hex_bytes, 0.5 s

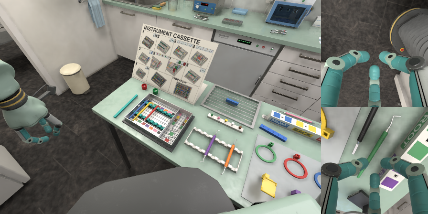R 800 500 161, 1 100 0, 56 0 83, 24, tips 0 -20 146, 17 10 146, -17 10 146. L -363 417 252, 0 100 0, 99 0 15, 20, tips 0 18 146, 16 -9 147, -15 -9 147. Base. Head -11 49. Camera 561, 0 75 66, 100 0 0

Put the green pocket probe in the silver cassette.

7FE8078AF800800800D5A800800800800800800800800800800800800800800800DB5800800800800800800800800800800800800800800
